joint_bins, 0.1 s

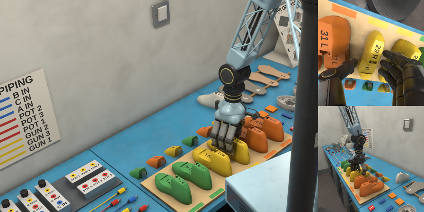R joints 26 40 22 127 -28 20 -99, 555 -35 69, -3 10 -100, -46 88 10, 61, tips 0 -48 176, 30 40 178, 0 36 178, -30 34 178. Torso joints 531. Camera -557 700 1067, 78 -33 -53, -44 -89 -9

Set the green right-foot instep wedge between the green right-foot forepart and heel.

131 123 133 129 132 133 126 104 128 128 128 128 128 128 128 128 128 128 128 128 128
